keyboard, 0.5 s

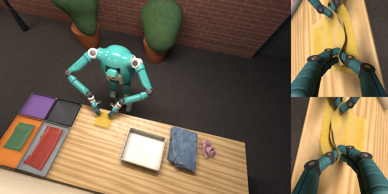R -423 1648 691, 37 73 -57, -1 -61 -79, 0, tips 0 -8 147, 12 4 146, -12 7 148. L -302 1651 672, -59 73 -35, 35 62 71, 0, tips 0 9 147, 12 -5 148, -12 -8 148. Base. Camera 2483, 5 87 48, 100 -5 0

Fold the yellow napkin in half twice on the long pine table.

R> d4 f2 w12 L> d5 f3 w10
